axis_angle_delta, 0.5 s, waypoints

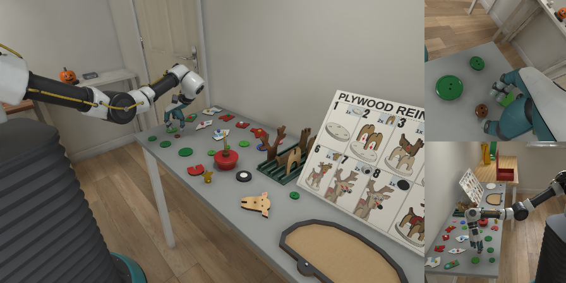R 579 -182 827, 0 0 -100, -7 100 0, 37, tips 15 21 125, 24 73 125, 6 73 125, -10 40 66, -21 39 60. Base. Camera -139 -858 1297, 72 49 -50, 53 -85 -8

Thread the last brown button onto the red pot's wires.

position: 0.0 0.1 -3.4; rotation: 0.23 -0.02 0.97 2.6; gripper: 3.8; thumb: 0.0 0.0 0.0; middle: 0.0 0.0 0.0; ring: 0.0 0.0 0.0; little: 0.0 0.0 0.0
base: 0.0 0.0 0.0
